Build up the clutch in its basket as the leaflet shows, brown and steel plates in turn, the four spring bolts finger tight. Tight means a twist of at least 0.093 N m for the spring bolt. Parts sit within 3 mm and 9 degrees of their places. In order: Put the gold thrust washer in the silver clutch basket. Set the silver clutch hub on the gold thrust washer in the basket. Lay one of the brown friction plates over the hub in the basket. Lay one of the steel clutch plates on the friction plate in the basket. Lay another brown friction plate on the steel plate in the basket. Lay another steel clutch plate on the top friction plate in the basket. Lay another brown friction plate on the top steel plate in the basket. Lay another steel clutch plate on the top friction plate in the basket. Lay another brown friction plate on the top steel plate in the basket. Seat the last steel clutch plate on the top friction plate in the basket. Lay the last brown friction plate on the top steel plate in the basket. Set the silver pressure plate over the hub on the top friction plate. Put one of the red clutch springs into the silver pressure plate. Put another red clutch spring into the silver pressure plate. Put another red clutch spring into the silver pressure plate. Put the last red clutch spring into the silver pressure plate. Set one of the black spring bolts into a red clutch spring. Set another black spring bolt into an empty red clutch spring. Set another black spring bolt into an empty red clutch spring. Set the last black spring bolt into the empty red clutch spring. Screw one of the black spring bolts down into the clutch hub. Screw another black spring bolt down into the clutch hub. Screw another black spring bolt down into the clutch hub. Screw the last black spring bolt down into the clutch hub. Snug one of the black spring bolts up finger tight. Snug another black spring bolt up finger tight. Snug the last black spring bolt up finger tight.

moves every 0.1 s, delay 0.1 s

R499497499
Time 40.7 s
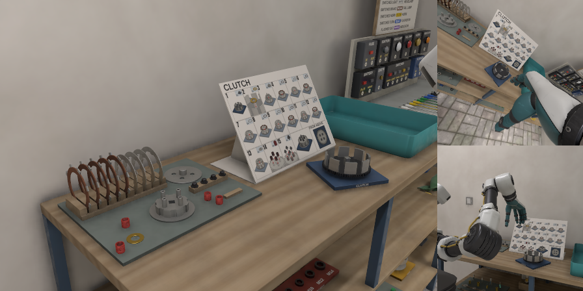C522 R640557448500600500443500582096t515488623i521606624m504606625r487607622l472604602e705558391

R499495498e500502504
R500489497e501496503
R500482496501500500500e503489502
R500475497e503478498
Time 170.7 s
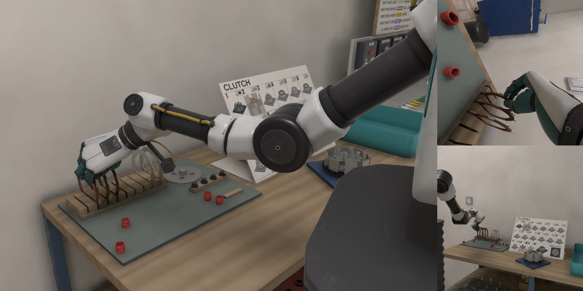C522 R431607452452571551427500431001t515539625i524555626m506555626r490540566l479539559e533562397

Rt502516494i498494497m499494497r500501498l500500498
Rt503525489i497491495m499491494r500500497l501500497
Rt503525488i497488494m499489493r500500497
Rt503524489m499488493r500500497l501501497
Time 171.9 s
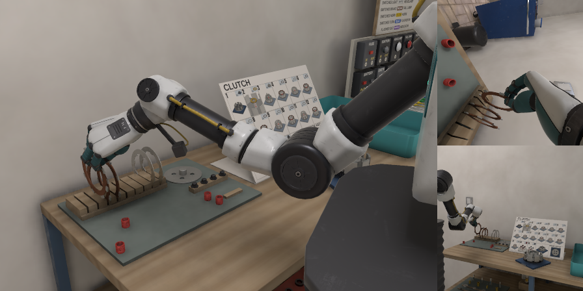C522 R439593444451571551427500431000t515542624i524554625m507555625r490541557l478540552e541571390

R542473481496502491500
R553485492494503485500
R562496502494504480500r500501499
R567503511495504478500
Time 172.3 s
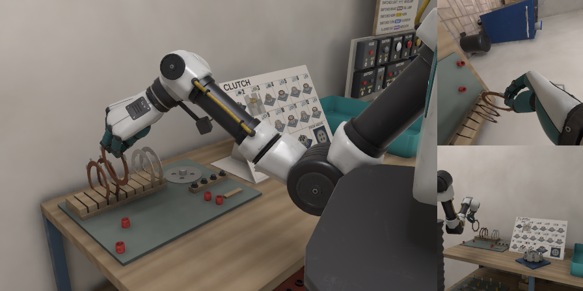C522 R455583436460578549426504433000t515542624i524554625m507555625r490542557l478541551e547576388

R567505516496504478500
R566505523499504479500
R563505529501504480500
R560506534503503481500
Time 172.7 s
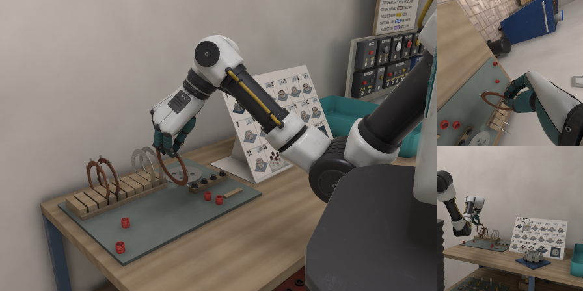C522 R483585443487588547426523437000t515542624i524554625m507555625r490542556l478541551e559577399

R558507538504503482500
R558507538505503484500
R558505536506504484500
R560503534506506484500
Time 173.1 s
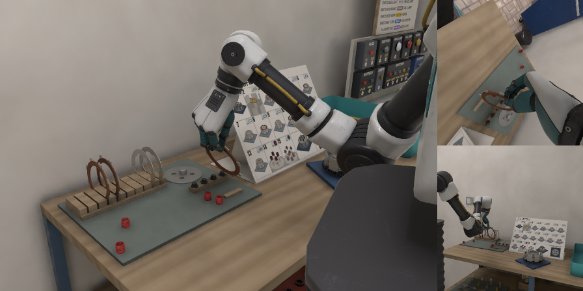C522 R508588457510585551431543441000t515542624i524554625m507555625r490542556l478541551e575573413

R561502533507507484500
R561501532507507484500
R561501532507507483500
R561501532507507483500
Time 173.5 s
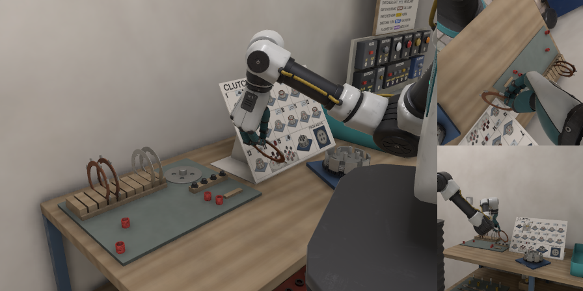C522 R533590472533576556439562452000t515542624i524554625m507555625r490542556l478541551e595565424

R560502533507506483500
R559503534506506484500
R558505534505507486500
R559507533504507487500
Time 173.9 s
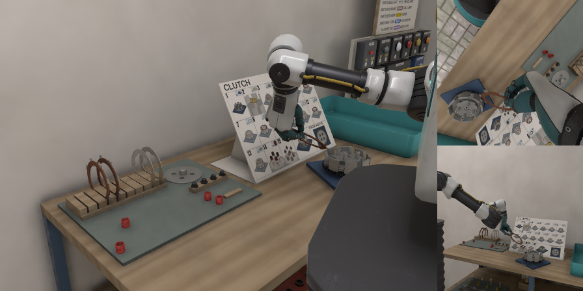C522 R559591485554561559451579463000t515542624i524554625m507555625r490542556l478541551e610551430

R556509530504507488500
R548511523503506490500
R537511517502505493500
R520512508501503496500
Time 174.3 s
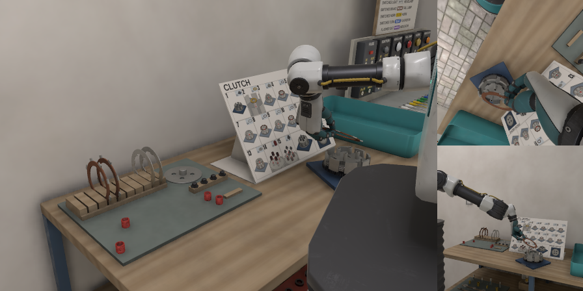C522 R583594498569547555462588471000t515542624i524554625m507555625r490542556l478541551e619540434

R507514502
R499510498
hold
hold
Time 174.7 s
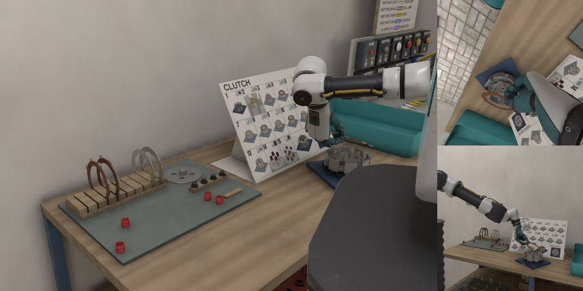C522 R588600500572545553465590473000t515542624i524554625m507555625r490542556l478541551e618545431

Rt504523489m498487493r499501500
hold
hold
hold
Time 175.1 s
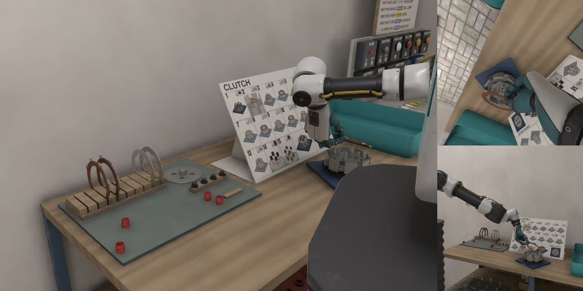C522 R588600500572544554465590473000t515542624i524554625m507555625r490543556l478541551e618545431

hold
hold
R501506499503499498500
R501514499505499497500
R500517498504500498500
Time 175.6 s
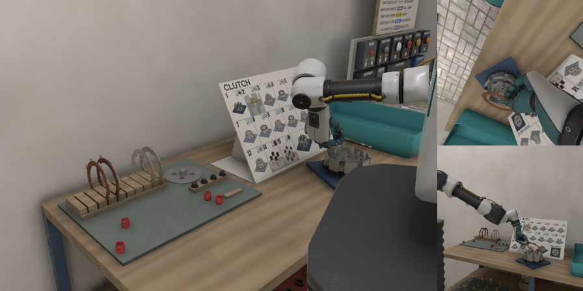C522 R588602500572542555466591475000t515542624i524554625m507554625r489543556l478541551e618546431

R499514498503500499500
R499511499
R499511498501499499500
R500508499
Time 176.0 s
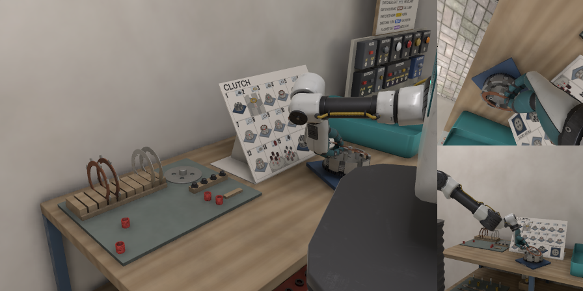C522 R588608500573539556467592478000t515542624i524554625m507554625r489543556l478541551e614555426

R500506499
R500502499
hold
hold
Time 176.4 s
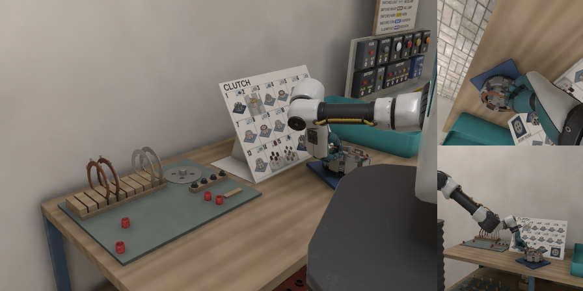C522 R588610500572539557468592478000t515542624i524554625m507554625r489543556l478541551e613558424

R500499499
hold
Rt502512496i498494498m499494497
R500497500t500501500i500499500m500499500
Rt500498500i500502500m500502500
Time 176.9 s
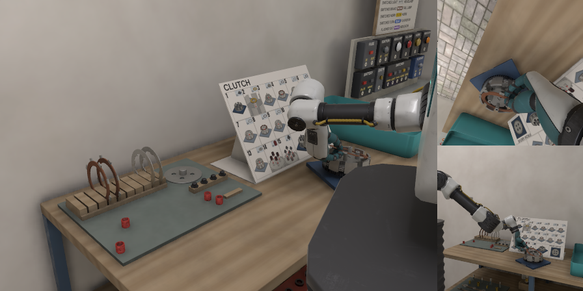C522 R588611500572539557468592478000t515542624i524554625m506555625r489543556l478541551e613558424

Rt500497500i500504500m500504500
R495498496
R486498489i500502500
R481492485i500499500
